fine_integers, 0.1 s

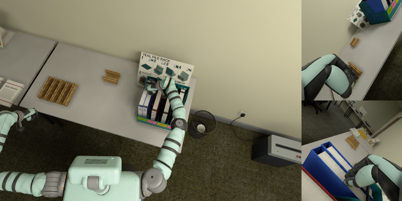R 623 -216 287, 1 4 -100, 25 97 4, 0, tips 13 31 106, 18 42 105, 3 42 106. L 420 486 313, 0 0 -100, -86 51 0, 0, tips 18 -37 67, 15 -40 105, 6 -37 62. Base. Camera -25 -162 1523, 43 -4 -90, 1 -100 5
62345,-21617,28676,3908,31064,601,0,1257,3126,10559,1785,4216,10535,322,4197,10558,41968,48604,31268,-15612,27252,-66,0,1751,-3707,6735,1485,-3987,10455,558,-3671,6221,0,0,0

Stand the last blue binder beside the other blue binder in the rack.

62411,-21496,29070,3907,31066,615,0,1408,4574,10002,1686,3373,10237,373,3805,10300,42016,48624,31251,-15611,27252,-73,0,1722,-3662,6811,1484,-3983,10479,560,-3670,6216,-8,2,1
